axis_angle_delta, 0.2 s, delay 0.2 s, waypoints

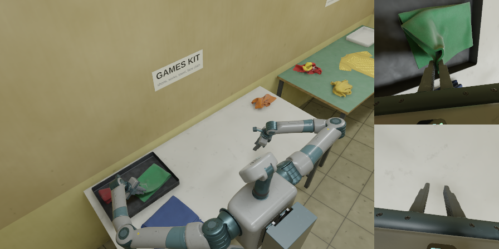R 448 -482 170, 35 1 -94, 48 -86 17, 38. L 707 283 89, 6 -53 -85, 8 -84 53, 12. Base. Camera -297 600 1625, 59 -41 -70, -62 -78 -6

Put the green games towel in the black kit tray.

right position: 0.0 0.0 0.0; rotation: -0.74 -0.67 0.06 0.2
left position: -0.2 -0.1 -0.5; rotation: -0.79 -0.03 -0.62 0.1; gripper: 1.0
base: 0.0 0.0 0.0
